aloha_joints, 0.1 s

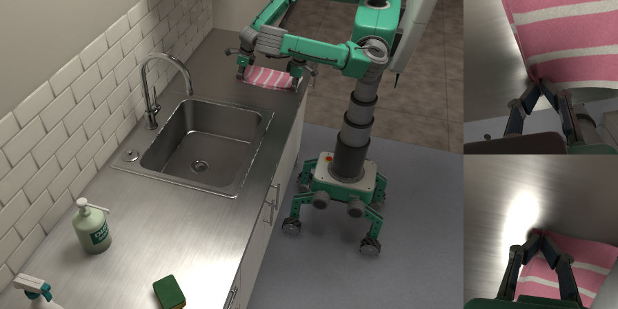R joints 107 -18 44 60 -57 -53 65, 578 89 16, 20 0 -98, 1 -100 0, 3. L joints 107 20 59 132 -99 -63 110, 316 101 13, 6 0 -100, 0 -100 0, 4. Torso joints 369. Base. Camera 55 1718 1124, 24 -69 -69, -95 -32 -1
[1.859, 0.348, 1.036, 2.296, -1.719, -1.093, 1.928, 0.03, 1.861, -0.316, 0.766, 1.048, -0.998, -0.928, 1.129, 0.03, 0.369, 0.000, 0.000, 0.000]

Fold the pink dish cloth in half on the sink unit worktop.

[1.857, 0.346, 1.035, 2.295, -1.722, -1.092, 1.928, 0.00, 1.861, -0.316, 0.766, 1.047, -0.998, -0.929, 1.129, 0.00, 0.369, 0.000, 0.000, 0.000]
